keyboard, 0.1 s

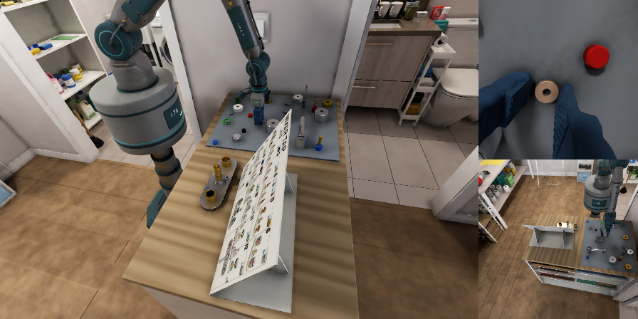R 46 593 862, 2 100 9, 24 -9 97, 29. Base. Camera 615, -6 70 71, 100 8 0

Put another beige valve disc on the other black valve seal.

> a1 s7
